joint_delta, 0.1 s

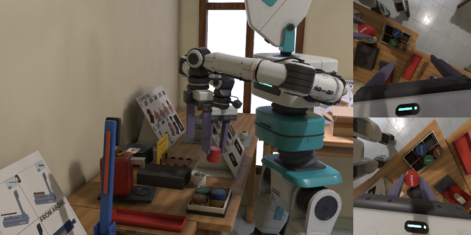R joints 95 11 -94 111 -91 88 0, 351 9 973, 10 -3 -99, 98 18 9, 51. L joints 106 40 -93 92 -77 97 -128, 489 200 1076, 0 0 -100, 0 100 0, 128. Torso joints 403. Base. Camera 935 1407 1457, -29 -93 -23, -96 30 1

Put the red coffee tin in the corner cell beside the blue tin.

R450446476434478465476493 B500500500
